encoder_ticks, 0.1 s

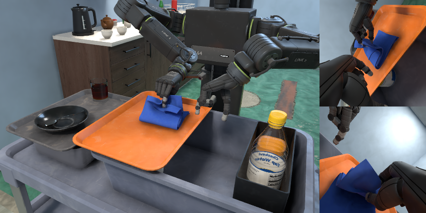R joints 112 13 -126 115 27 -80 123, 557 -6 952, 53 -2 -85, 85 3 53, 0, tips 12 35 102, 13 49 104, 6 38 53, -8 36 47, -18 35 43. L joints 86 46 -80 86 108 -62 -60, 589 149 974, 30 -1 -95, 0 100 0, 42, tips 12 -2 104, 12 -77 105, 5 -37 62, -8 -34 55, -17 -33 50. Torso joints 664. Camera 1193 319 1291, -79 -43 -43, -48 88 0
3317,2197,613,3357,2355,1142,3444,0,12,35,102,13,49,104,6,38,53,-8,36,47,-18,35,43,3030,2569,1136,3026,3273,1347,1360,42,12,-2,104,12,-77,105,5,-37,62,-8,-34,55,-17,-33,50,664

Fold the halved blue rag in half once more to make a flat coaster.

3398,2070,471,3377,2336,1125,3642,0,16,55,93,18,27,94,6,38,53,-8,35,47,-18,35,42,3030,2568,1135,3027,3271,1349,1362,42,13,-1,105,12,-77,105,5,-37,62,-8,-34,55,-17,-33,50,664
